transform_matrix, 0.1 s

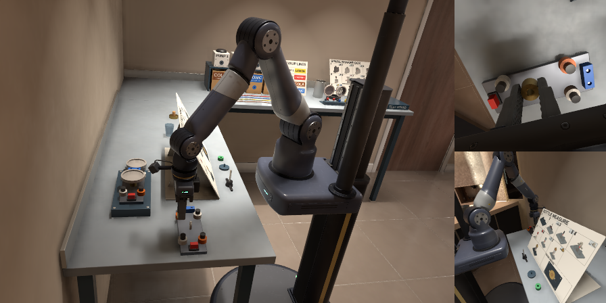R 465 177 79, 1 0 -100, 0 -100 0, 23. Base. Camera 554 989 676, -22 -88 -43, -98 19 11
matrix: 1.000 0.003 0.006 0.465 0.003 -1.000 -0.002 0.177 0.006 0.002 -1.000 0.079; gripper: 0.023
base: 0.000 0.000 0.000

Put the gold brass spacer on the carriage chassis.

matrix: 1.000 0.004 0.002 0.443 0.004 -1.000 -0.003 0.172 0.002 0.003 -1.000 0.076; gripper: 0.000
